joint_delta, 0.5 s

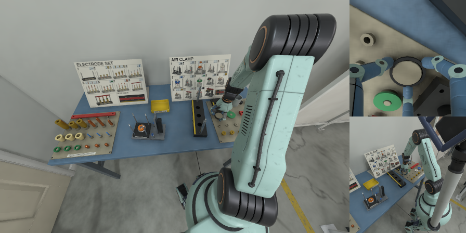R joints 38 29 113 9 32 -25, 342 -282 885, 0 0 -100, 94 -33 0, 54, tips 0 -34 146, 29 17 146, -32 19 146. Torso joints 280. Base. Head -24 54. Camera 39 180 1520, 53 -24 -81, -41 -91 0

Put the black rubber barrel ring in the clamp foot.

R502493497498510501485t500508498i491494498m510493497
